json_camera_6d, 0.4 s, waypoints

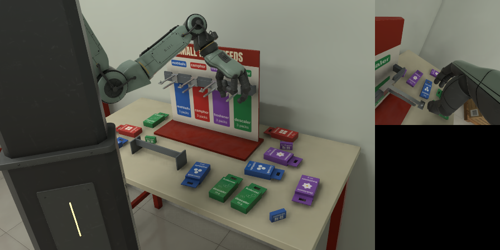R 155 -104 1188, 10 84 53, 80 25 -54, 52, tips 20 20 149, 31 91 150, 8 92 150, -13 48 80. Base. Camera 1522, -9 -88 -47
{"arm": {"position": [0.155, -0.104, 1.188], "rotation": [0.589, -0.477, 0.653, 0.802, 0.246, -0.544], "gripper": 0.052, "thumb": [0.020, 0.020, 0.149], "index": [0.031, 0.091, 0.150], "middle": [0.008, 0.092, 0.150], "ring": [-0.013, 0.048, 0.080]}, "base": [0.000, 0.000, 0.000]}

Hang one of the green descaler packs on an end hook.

{"arm": {"position": [0.172, 0.035, 1.118], "rotation": [0.622, -0.442, 0.647, 0.778, 0.249, -0.577], "gripper": 0.072, "thumb": [0.020, 0.011, 0.149], "index": [0.031, 0.101, 0.150], "middle": [0.008, 0.102, 0.150], "ring": [-0.013, 0.049, 0.079]}, "base": [0.000, 0.000, 0.000]}
